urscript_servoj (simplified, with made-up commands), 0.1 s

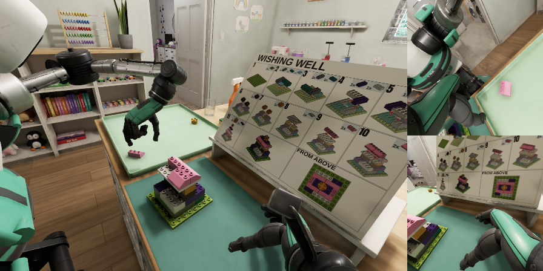R joints 92 108 -84 126 -52 33 -172, 463 -292 63, 0 70 -72, 100 0 0, 96, tips 15 -12 123, 21 106 124, 4 106 125, -13 107 122, -28 104 102. L joints 122 28 -95 94 130 -115 -127, 436 91 105, 0 0 -100, 94 -33 0, 39, tips 15 -10 124, 15 -84 125, 6 -43 74, -10 -40 66, -22 -39 59. Torso joints 102. Camera 222 -382 393, 62 62 -48, 72 -70 4
right: servoj([1.6120, 1.8907, -1.4645, 2.1905, -0.9022, 0.5786, -2.9961])
right: rq_move(0)
right: set_thumb([0.015, -0.012, 0.123])
right: set_index([0.021, 0.106, 0.124])
right: set_middle([0.004, 0.106, 0.125])
right: set_ring([-0.013, 0.107, 0.122])
right: set_little([-0.028, 0.104, 0.102])
left: servoj([2.1231, 0.4827, -1.6496, 1.6440, 2.2642, -2.0000, -2.2110])
left: rq_move(151)
left: set_thumb([0.015, -0.010, 0.124])
left: set_index([0.015, -0.084, 0.125])
left: set_middle([0.006, -0.043, 0.074])
left: set_ring([-0.010, -0.040, 0.066])
left: set_little([-0.022, -0.039, 0.059])
set_torso([0.102])

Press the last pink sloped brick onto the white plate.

right: servoj([1.6103, 1.8884, -1.4677, 2.1887, -0.9025, 0.5764, -2.9981])
left: servoj([2.1634, 0.4935, -1.7241, 1.6848, 2.2198, -2.0134, -2.3813])
left: rq_move(152)
left: set_little([-0.021, -0.039, 0.059])
set_torso([0.103])
